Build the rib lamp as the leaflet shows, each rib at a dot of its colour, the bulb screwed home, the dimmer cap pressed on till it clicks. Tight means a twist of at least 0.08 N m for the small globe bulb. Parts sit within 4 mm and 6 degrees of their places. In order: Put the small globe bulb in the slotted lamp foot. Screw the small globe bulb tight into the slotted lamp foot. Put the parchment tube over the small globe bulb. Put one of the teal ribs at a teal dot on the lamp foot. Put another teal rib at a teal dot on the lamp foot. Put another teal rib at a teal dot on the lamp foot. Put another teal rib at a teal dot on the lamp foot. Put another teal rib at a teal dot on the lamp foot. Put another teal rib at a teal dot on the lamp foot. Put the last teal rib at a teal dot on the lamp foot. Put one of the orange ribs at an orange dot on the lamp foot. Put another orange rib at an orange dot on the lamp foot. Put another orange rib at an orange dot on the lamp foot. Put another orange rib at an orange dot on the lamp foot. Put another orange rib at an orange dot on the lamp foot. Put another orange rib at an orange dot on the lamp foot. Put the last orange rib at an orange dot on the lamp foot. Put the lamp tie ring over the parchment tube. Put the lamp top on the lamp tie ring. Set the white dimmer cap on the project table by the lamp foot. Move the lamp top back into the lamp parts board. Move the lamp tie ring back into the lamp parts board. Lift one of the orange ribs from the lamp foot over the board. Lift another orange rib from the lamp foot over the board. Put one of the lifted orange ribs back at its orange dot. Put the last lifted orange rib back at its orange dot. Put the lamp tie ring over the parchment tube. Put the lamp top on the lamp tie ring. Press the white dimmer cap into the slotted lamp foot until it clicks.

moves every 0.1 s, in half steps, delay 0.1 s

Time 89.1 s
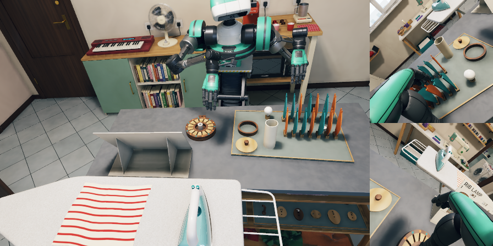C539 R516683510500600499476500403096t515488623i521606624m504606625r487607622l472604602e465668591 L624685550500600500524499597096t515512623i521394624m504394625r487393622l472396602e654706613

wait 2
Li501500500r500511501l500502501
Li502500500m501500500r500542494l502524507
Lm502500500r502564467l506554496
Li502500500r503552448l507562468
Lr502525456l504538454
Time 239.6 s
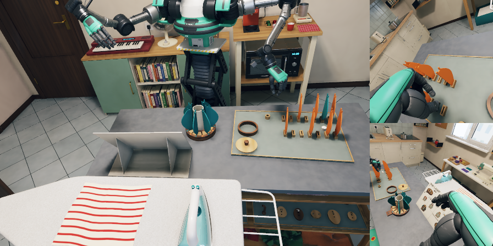C539 R396605551538591518546499411096t515488623i521606624m504606625r487607622l472604602e396612622 L602691524500600498433501574002t515466625i516440626m506457574r491460566l479461559e623600606

L613500489500466500500e500496506
L613500489501464499500e502502504
L612500490501466499500
L614500490501466499500
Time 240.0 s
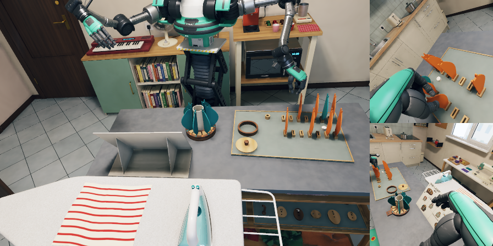C539 R396605551538591518546499411096t515488623i521606624m504606625r487607622l472604602e396612622 L625691522500600499416501555002t515466625i516440626m506457574r491460566l479461559e623600607

L613500489501466499500
L613500489501466499500e497512477
L609498490501466499500t500501500i500499500e497518475
L593498492501470499500t500502500i500498500
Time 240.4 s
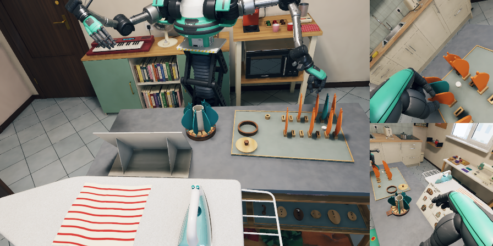C539 R396605551538591518546499411096t515488623i521606624m504606625r487607622l472604602e396612622 L649691520500600500406500533002t515466625i516440626m506457574r491460566l479461559e623602603

L572498494500478500500
L541500498499488499500
hold
L500498500
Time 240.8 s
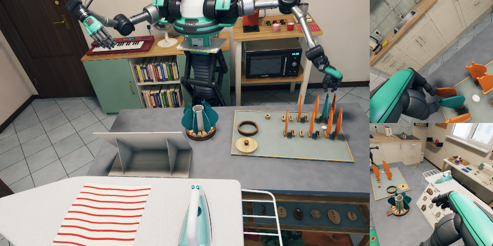C539 R396605551538591518546499411096t515488623i521606624m504606625r487607622l472604602e396611622 L661691519500600500402500520005t515468625i516439626m506457574r491460566l479461559e622603599

L499500501501500499500
L500500500
hold
L500502500
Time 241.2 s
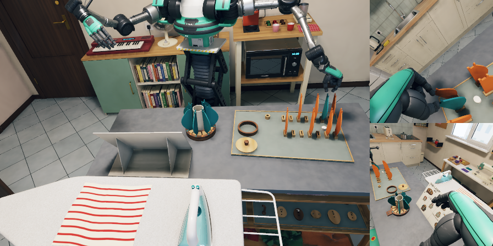C539 R396605551538591518546499411096t515488623i521606624m504606625r487607622l472604602e396611622 L661691519500600500402500520005t515468625i516439626m506457574r490460566l479461559e622603599

L503522500
L503542500
L503552500499502501500
L500550500
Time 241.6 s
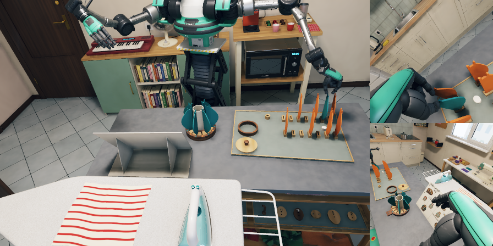C539 R396605551538591518546499411096t515488623i521606624m504606625r487607622l472604602e396611622 L661697519500600500402500520005t515468625i516439626m506457574r490460566l479461559e621605595

L501532501500500500500
L500512500
hold
Lt500495500i500504500
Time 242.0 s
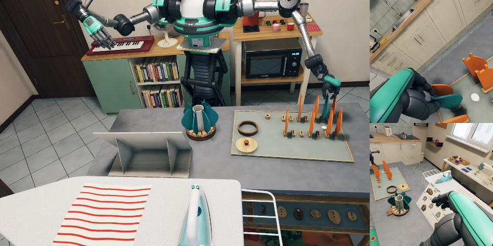C539 R396605551538591518546499411096t515488623i521606624m504606625r487607622l472604602e396611622 L662703519500600500402500520005t515468625i516439626m506457574r490460566l479461559e620606593

Lt500493500i501506500
Li501507500
Lt500493499i501507499
Lt500496499i500504499
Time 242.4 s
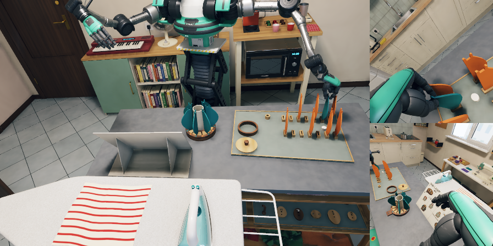C539 R396605551538591518546499411096t515488623i521606624m504606625r487607622l472604602e396611622 L662702519500600500402500521000t515462625i516444626m506457574r490460566l479461559e620606593

Lt501492497i501507497m500500498r500500499l500499499
Lm500500497r500500497l500500497
Li501507498m500500497
Lt500494498m500500497r500500497l501500497
